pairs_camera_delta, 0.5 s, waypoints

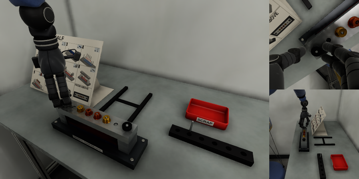R -250 27 536, 0 84 54, 34 51 -79, 38, tips 0 -31 176, 15 29 178, -15 30 178. Base. Camera 435, -1 -84 -54

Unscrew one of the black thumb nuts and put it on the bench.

position x=+2 y=+0 z=-1 rotation rx=-0.1 ry=+47.3 rz=+30.3 grip=+1 thumb thumb_x=+0 thumb_y=+0 thumb_z=+0 index index_x=+0 index_y=+0 index_z=+0 middle middle_x=+0 middle_y=+0 middle_z=+0 | base forward=+0 left=+0 turn_left=+0.0
